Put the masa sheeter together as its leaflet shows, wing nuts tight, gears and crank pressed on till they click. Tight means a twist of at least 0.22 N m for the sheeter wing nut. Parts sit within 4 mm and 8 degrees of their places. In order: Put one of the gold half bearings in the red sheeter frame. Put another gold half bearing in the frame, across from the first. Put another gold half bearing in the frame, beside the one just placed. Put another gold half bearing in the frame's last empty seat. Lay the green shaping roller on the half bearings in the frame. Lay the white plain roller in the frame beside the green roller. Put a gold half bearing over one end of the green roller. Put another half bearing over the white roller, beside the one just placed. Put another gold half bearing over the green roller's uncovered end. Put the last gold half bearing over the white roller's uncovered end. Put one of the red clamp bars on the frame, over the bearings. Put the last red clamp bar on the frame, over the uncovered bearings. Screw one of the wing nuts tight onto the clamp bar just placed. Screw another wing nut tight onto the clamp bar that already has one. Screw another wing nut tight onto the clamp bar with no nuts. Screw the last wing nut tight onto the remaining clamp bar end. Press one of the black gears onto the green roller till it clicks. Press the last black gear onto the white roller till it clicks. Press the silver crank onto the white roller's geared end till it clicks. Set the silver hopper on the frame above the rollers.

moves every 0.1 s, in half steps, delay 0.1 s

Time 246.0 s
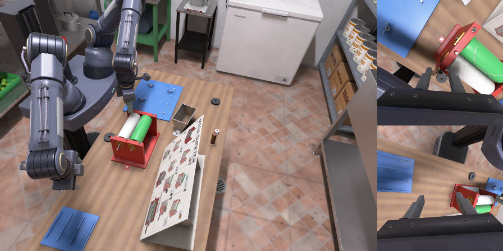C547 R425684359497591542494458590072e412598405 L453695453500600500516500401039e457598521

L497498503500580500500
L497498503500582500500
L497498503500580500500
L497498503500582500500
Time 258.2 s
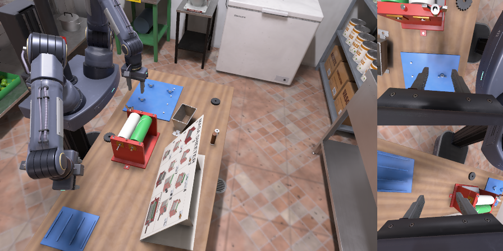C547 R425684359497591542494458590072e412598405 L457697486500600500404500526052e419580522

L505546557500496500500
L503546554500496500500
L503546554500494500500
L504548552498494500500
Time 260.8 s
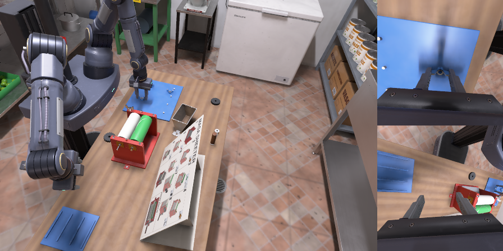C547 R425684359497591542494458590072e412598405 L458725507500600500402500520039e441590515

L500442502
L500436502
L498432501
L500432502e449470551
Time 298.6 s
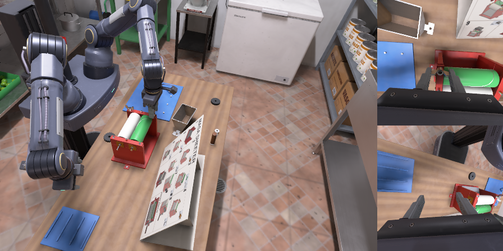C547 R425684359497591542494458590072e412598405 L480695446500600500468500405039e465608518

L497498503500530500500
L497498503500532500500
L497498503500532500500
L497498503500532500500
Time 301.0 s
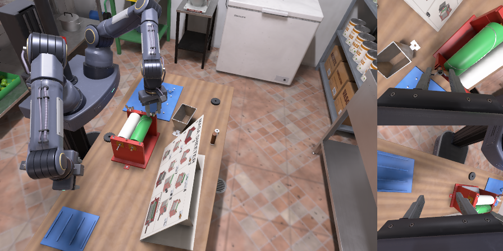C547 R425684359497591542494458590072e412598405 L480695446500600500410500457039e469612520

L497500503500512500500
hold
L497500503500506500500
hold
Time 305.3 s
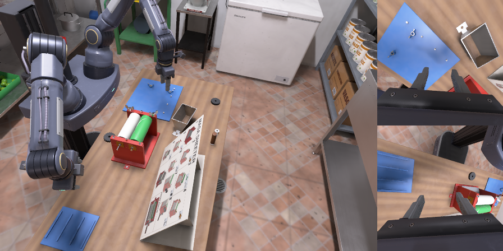C547 R425684359497591542494458590072e412598405 L491696496500600500549499413052e455593551

L507526547500464500500
L508526545500464500500
L507528547500464500500
L506526545500464500500
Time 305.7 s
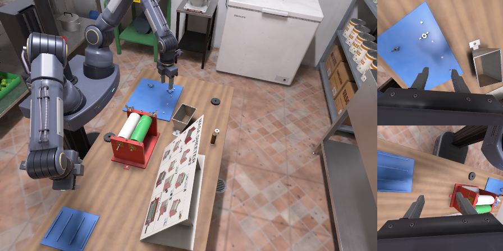C547 R425684359497591542494458590072e412598405 L493702506500600500570500429052e455593554

L506524545500464500500
L506524545500464500500
L508526545500464500500
L508528545500464500500
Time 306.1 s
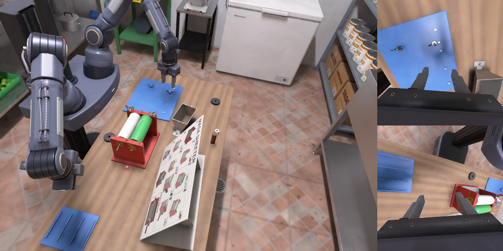C547 R425684359497591542494458590072e412598405 L494708515500600500587500451052e455594556

L506528545500464500500
L506530543500464500500
L506534536500468500500
L504544528500478500500
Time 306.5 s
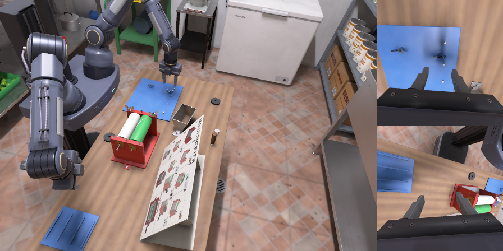C547 R425684359497591542494458590072e412598405 L496714524500600500597500476052e458596557

L502552517
L500552508500498498500
L500548502
L498536500
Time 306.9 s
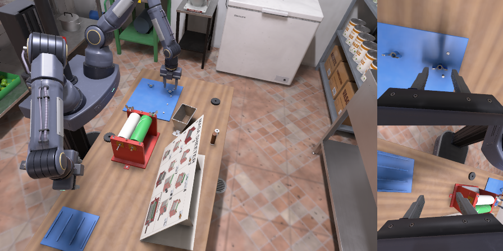C547 R425684359497591542494458590072e412598405 L496725527500600500599500483052e464601554

L498522501500500500500
L498510501
hold
hold
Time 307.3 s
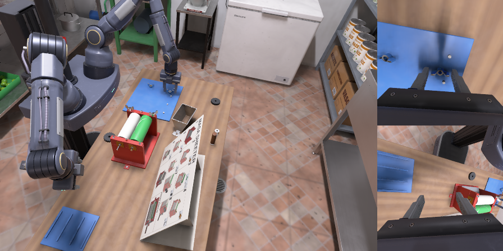C547 R425684359497591542494458590072e412598405 L496730527500600500599500483052e466603553

L500498502
L500498502500500500494
L498500500
hold
L498498500500500500504
hold
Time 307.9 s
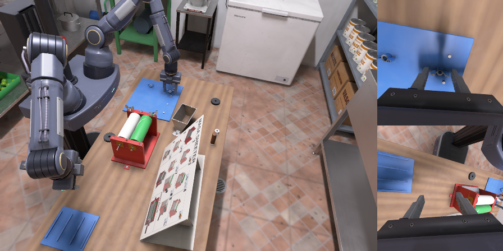C547 R425684359497591542494458590072e412598405 L496730527500600500599500483046e466603553

L498498501500500500482
hold
L500500502
hold
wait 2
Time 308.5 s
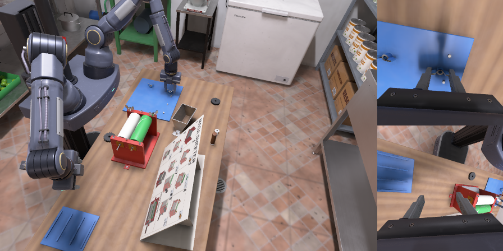C547 R425684359497591542494458590072e412598405 L496730527500600500599500483039e466603553

hold
L498488501
L498476501
L496462499500498500500
L495454495500494500500
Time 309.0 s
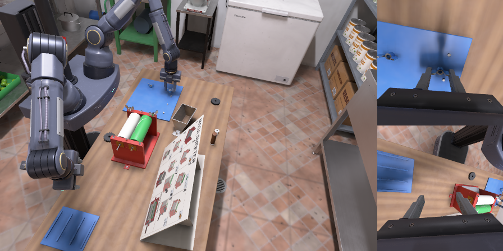C547 R425684359497591542494458590072e412598405 L496725527500600500599500484039e463600554

L492450490500482500500
L491446486500470500500
L490444481500464500500
L488448481500464500500
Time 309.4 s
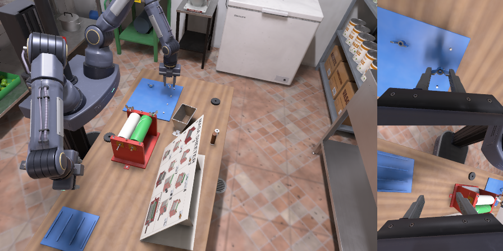C547 R425684359497591542494458590072e412598405 L495714523500600500600500503039e456594554

L488448481500464500500
L488448481500464500500
L487454476500464500500
L486462474500464500500
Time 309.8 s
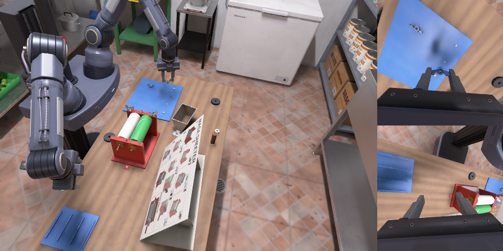C547 R425684359497591542494458590072e412598405 L492703519500600500595500530039e449589553

L485468470500464500500
L484474465500466502500
L484476463498466501500
L482476463498464500500
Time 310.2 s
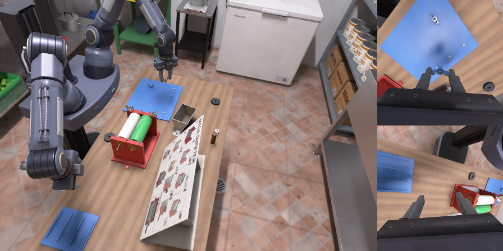C547 R425684359497591542494458590072e412598405 L489697511500600500584500554039e445586549

L482476463500464500500
L482476463500464500500
L482476463500464500500
L480476464500466500500
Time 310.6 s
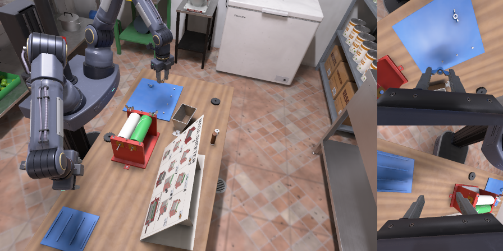C547 R425684359497591542494458590072e412598405 L486692502500600500566500575039e442584545

L480478462500466500500
L482478463500464500500
L482476463500464500500
L480476462498464500500
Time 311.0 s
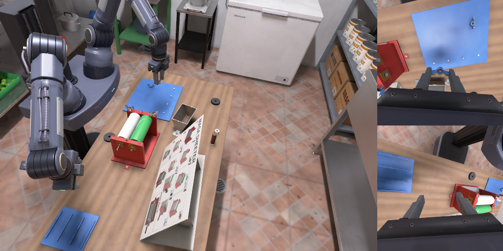C547 R425684359497591542494458590072e412598405 L482687494500600501544500590039e439583541

L480480462498464500500
L480486462500464500500
L478492464500464502500
L478494464500464500500
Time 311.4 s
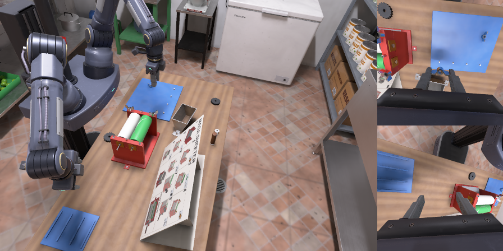C547 R425684359497591542494458590072e412598405 L478684485500600500518500598039e436582536

L476496461500464500500
L476496461498464500500
L478498464498466500500
L478498462500466500500
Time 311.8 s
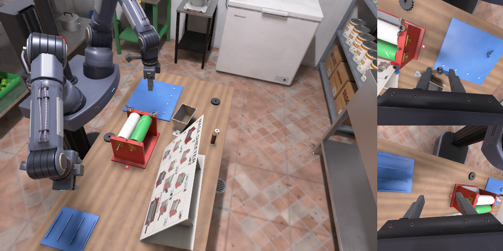C547 R425684359497591542494458590072e412598405 L473684477500600500491500600039e434582530

L476498461500464500500e483502461
L478498462500464500500
L476496461498464500500
L476496463498464500500
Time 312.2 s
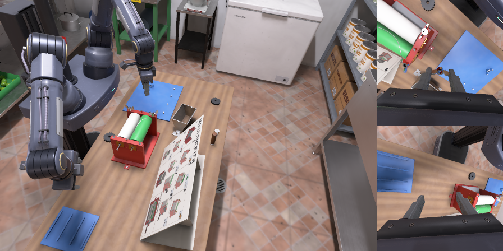C547 R425684359497591542494458590072e412598405 L469683468500600500465500594039e430583522

L478498464500464500500
L478498462500466500500
L476498461498466500500
L476496461498464500500
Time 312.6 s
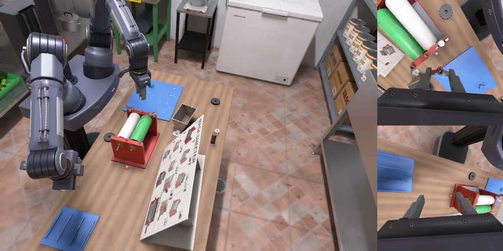C547 R425684359497591542494458590072e412598405 L464683459500600500441500581039e427584515

L478498464500464500500
L478498464500464500500
L478498462500464500500
L478500462498466500500
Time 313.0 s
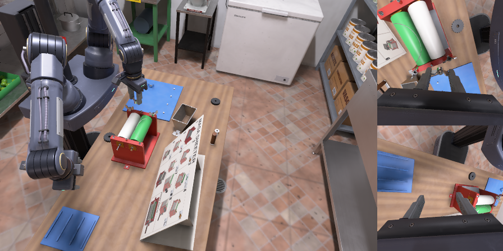C547 R425684359497591542494458590072e412598405 L459683450500600500421500562039e422586508

L478502462498466500500
L480504462500464500500
L480504462500464500500
L479504460500464500500
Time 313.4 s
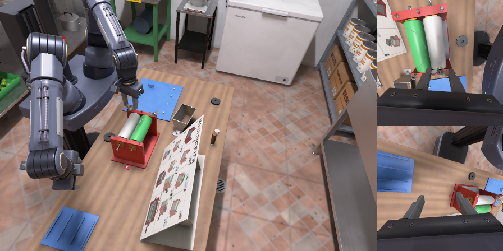C547 R425684359497591542494458590072e412598405 L455684441500600500408500539039e418589501

L478504462498464500500
L480506462498466500500
L480506462500466500500
L481506460500464500500
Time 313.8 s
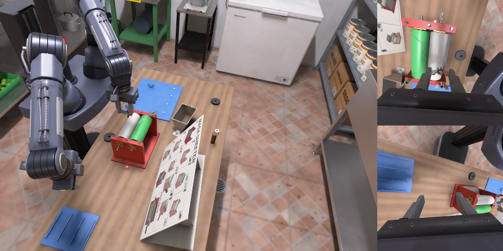C547 R425684359497591542494458590072e412598405 L451685432500600500401500513039e414594493

L480504462498464500500
L480504462498464500500
L480506462500464500500
L480506462500466500500
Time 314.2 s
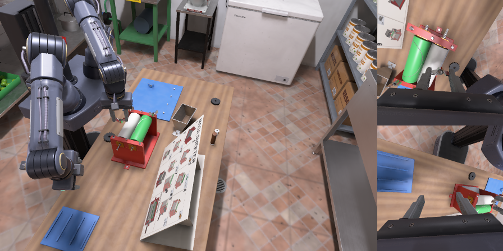C547 R425684359497591542494458590072e412598405 L447687423500600500401500485039e411599487

L480508462498466500500
L482510463498466500500
L485512468500476500500e477540466
L486514472500486500500e470542464
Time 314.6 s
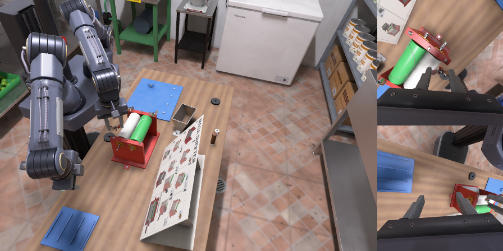C547 R425684359497591542494458590072e412598405 L444689415500600500407500463039e407606480

L490514481e477534474
L494514490e490522483
L499508498
hold
